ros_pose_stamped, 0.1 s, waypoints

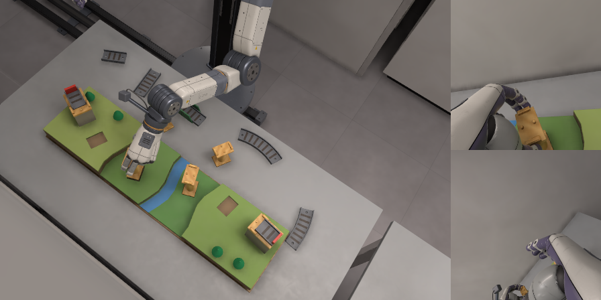R 483 -15 1172, 37 93 -4, 90 -37 -22, 96, tips 15 -12 123, 21 106 124, 4 106 125, -13 107 122, -28 104 102. L 685 320 914, 20 -25 -95, -86 -52 -5, 55, tips 15 -13 124, 24 -83 125, 6 -83 125, -10 -42 56, -22 -42 51. Base. Camera 889 782 2033, -34 -24 -91, -70 71 8
right_pose: {position: {x: 0.4829, y: -0.0147, z: 1.1722}, orientation: {x: -0.635, y: -0.337, z: -0.529, w: 0.450}}
right_gripper: {position: 0.0960}
right_thumb: {thumb_x: 0.0149, thumb_y: -0.0120, thumb_z: 0.1231}
right_index: {index_x: 0.0211, index_y: 0.1056, index_z: 0.1242}
right_middle: {middle_x: 0.0039, middle_y: 0.1063, middle_z: 0.1253}
right_ring: {ring_x: -0.0125, ring_y: 0.1067, ring_z: 0.1216}
right_little: {little_x: -0.0281, little_y: 0.1044, little_z: 0.1022}
left_pose: {position: {x: 0.6854, y: 0.3197, z: 0.9137}, orientation: {x: 0.857, y: -0.488, z: 0.153, w: 0.061}}
left_gripper: {position: 0.0551}
left_thumb: {thumb_x: 0.0147, thumb_y: -0.0126, thumb_z: 0.1244}
left_index: {index_x: 0.0238, index_y: -0.0826, index_z: 0.1253}
left_middle: {middle_x: 0.0062, middle_y: -0.0827, middle_z: 0.1254}
left_ring: {ring_x: -0.0105, ring_y: -0.0422, ring_z: 0.0562}
left_little: {little_x: -0.0218, little_y: -0.0417, little_z: 0.0513}
base: {forward: 0.0000, left: 0.0000, turn_left: 0.000}

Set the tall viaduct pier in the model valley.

right_pose: {position: {x: 0.4822, y: -0.0150, z: 1.1725}, orientation: {x: -0.635, y: -0.337, z: -0.529, w: 0.450}}
left_pose: {position: {x: 0.6838, y: 0.3183, z: 0.9120}, orientation: {x: 0.859, y: -0.485, z: 0.153, w: 0.058}}
left_gripper: {position: 0.0411}
left_thumb: {thumb_x: 0.0159, thumb_y: -0.0312, thumb_z: 0.1222}
left_index: {index_x: 0.0227, index_y: -0.0728, index_z: 0.1246}
left_middle: {middle_x: 0.0056, middle_y: -0.0737, middle_z: 0.1235}
left_ring: {ring_x: -0.0107, ring_y: -0.0424, ring_z: 0.0558}
left_little: {little_x: -0.0211, little_y: -0.0409, little_z: 0.0521}
base: {forward: 0.0001, left: -0.0008, turn_left: 0.000}
